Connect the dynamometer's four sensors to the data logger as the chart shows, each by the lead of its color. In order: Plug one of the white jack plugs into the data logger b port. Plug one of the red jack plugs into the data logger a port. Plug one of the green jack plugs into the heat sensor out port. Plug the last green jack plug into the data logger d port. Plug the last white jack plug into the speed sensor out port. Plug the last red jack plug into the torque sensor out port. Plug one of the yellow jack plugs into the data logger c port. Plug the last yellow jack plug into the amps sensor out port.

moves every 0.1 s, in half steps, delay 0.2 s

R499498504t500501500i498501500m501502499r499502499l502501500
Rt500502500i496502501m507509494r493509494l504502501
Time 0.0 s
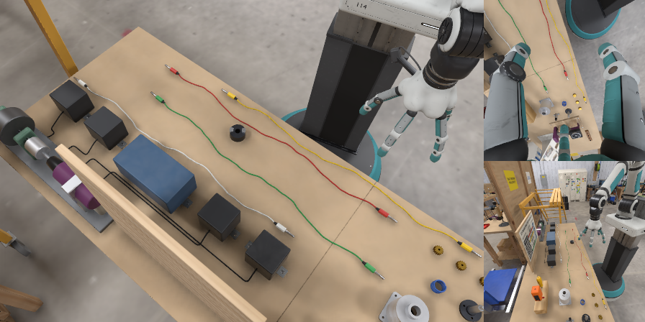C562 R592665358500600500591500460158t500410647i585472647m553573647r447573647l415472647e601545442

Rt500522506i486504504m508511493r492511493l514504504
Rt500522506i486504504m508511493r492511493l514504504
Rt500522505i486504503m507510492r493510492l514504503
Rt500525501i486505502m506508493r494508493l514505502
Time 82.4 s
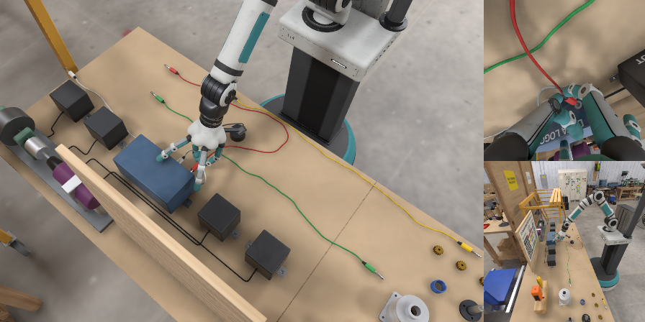C562 R476739374476593471442462428158t500528598i510497645m569595629r431594630l490497645e539614453

Rt500500501r501500500l509502495
Rt500500498r500501500
Ri490502494l509501495
Rt500500499r499500500
hold
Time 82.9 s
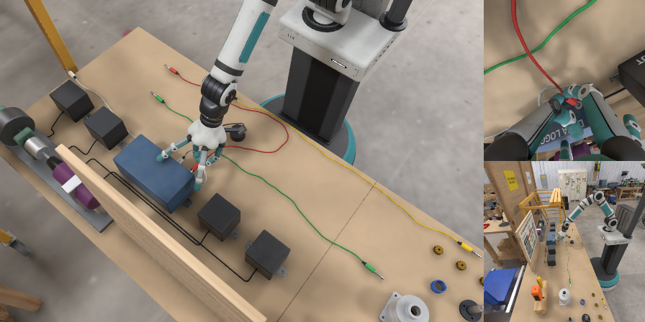C562 R476739375476593471442462428158t500528598i509498645m569595629r431596629l491498645e539614453

hold
R495496497
R490492489
R488490486
R486490484t500499499r501498501l509503495
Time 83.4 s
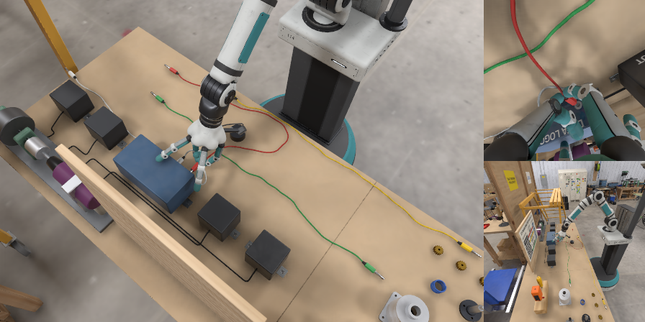C562 R476739374477593471442463428158t500528598i509497645m569595629r430596628l491497645e538614453

R486492484t500499500r501499501
R484490483t500500501i490505494
R484492481i490508493l509507494
R484492481t500501502
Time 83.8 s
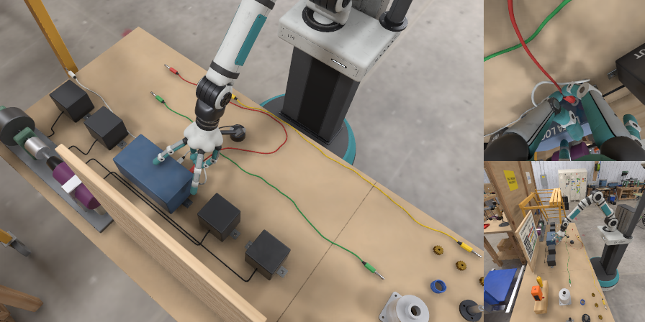C562 R474738371477593471442464427158t500527598i509493646m569595629r431595630l491493646e537616452

R482494480t500500501l509509494
R481494481
hold
hold
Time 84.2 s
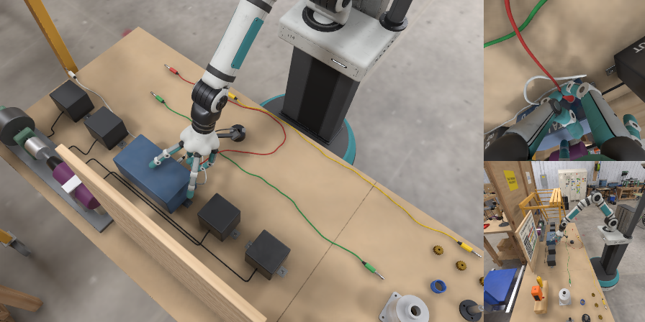C562 R471738369478593472442464427158t500528600i509492646m569595629r431595630l491492646e536617450

R495496497
R501500503
R505502510
R508502514i490507493l509507494
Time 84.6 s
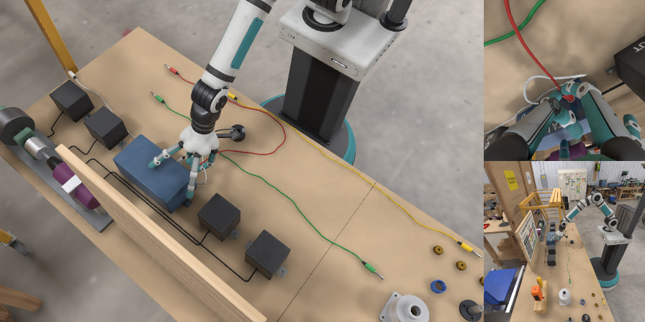C562 R472738369477593472442464427158t500528600i509493646m569595629r431595630l492493646e536618450

R505500510t500500498i490503494l509502495
Ri490499495l509499496
hold
hold
